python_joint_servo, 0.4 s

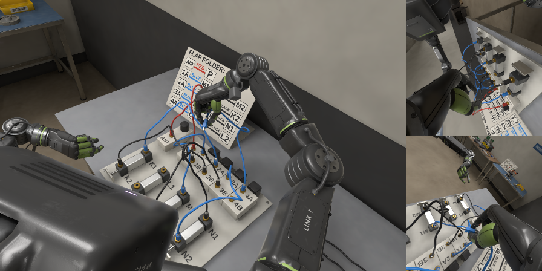R joints 93 22 -74 58 112 -82 -43, 572 -67 291, -8 0 -100, 15 99 -1, 1, tips 15 35 124, 16 57 125, 6 45 62, -10 43 56, -22 42 51. L joints 33 62 -33 81 -40 73 17, 505 281 176, 71 -62 -34, 66 76 0, 11, tips 15 -28 124, 15 -66 125, 6 -43 74, -10 -40 66, -21 -39 60. Torso joints 464. Base. Camera -16 -129 826, 70 8 -71, 17 -98 6
right.servo_j([1.617, 0.392, -1.300, 1.017, 1.953, -1.428, -0.746])
right.gripper.move(0.001)
right.move_thumb(0.015, 0.035, 0.124)
right.move_index(0.016, 0.057, 0.125)
right.move_middle(0.006, 0.045, 0.062)
right.move_ring(-0.010, 0.043, 0.056)
right.move_little(-0.022, 0.042, 0.051)
left.servo_j([0.583, 1.074, -0.578, 1.418, -0.704, 1.276, 0.293])
left.gripper.move(0.011)
left.move_thumb(0.015, -0.028, 0.124)
left.move_index(0.015, -0.066, 0.125)
left.move_middle(0.006, -0.043, 0.074)
left.move_ring(-0.010, -0.040, 0.066)
left.move_little(-0.021, -0.039, 0.060)
torso.move(0.464)
base.move(0.000, 0.000, 0.000)

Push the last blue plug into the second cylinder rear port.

right.servo_j([1.656, 0.383, -1.424, 1.300, 1.729, -1.130, -0.341])
right.gripper.move(0.000)
right.move_thumb(0.019, 0.067, 0.109)
right.move_index(0.022, 0.028, 0.109)
right.move_ring(-0.010, 0.043, 0.055)
left.servo_j([0.586, 1.075, -0.577, 1.421, -0.704, 1.275, 0.297])
left.move_index(0.015, -0.065, 0.125)
left.move_middle(0.006, -0.044, 0.074)
torso.move(0.463)
